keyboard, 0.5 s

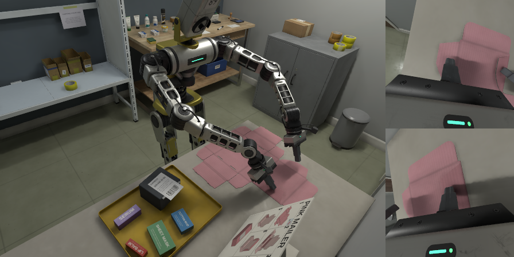R 367 801 638, 58 78 -24, -72 35 -61, 0. L 513 776 778, 24 85 -46, -76 -13 -64, 0. Base. Camera 1684, 3 62 78, 100 -4 0

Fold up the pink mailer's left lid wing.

L> d29 f4 w17 i3 l7
